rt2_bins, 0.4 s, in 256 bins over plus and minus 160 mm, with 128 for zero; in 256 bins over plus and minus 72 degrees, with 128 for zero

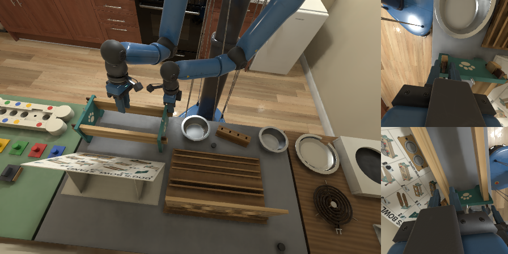R 544 -321 245, 24 2 -97, -97 5 -24, 24. L 415 -161 150, 0 2 -100, 99 11 0, 24. Base. Camera 902 14 833, -51 -7 -86, -27 96 8

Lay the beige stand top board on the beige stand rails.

0 128 128 128 128 128 128 190 144 156 128 137 141 107 190 128 128 128
